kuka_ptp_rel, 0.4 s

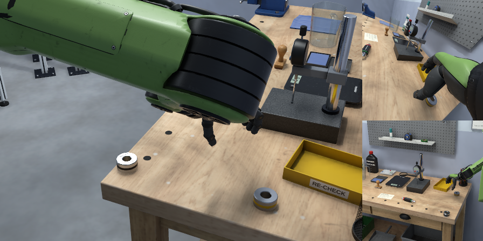R joints -39 84 128 -63 116, 414 -424 131, 30 -5 -95, 72 -64 27, 66, tips 15 6 124, 21 88 126, 4 88 125, -12 89 122. Torso joints 809. Camera -296 -626 605, 78 34 -52, 40 -92 0

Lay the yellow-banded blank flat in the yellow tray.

PTP_REL {A1 10.79, A2 -17.13, A3 -1.43, A4 -14.38, A5 -9.16}
GRIP(66.9)
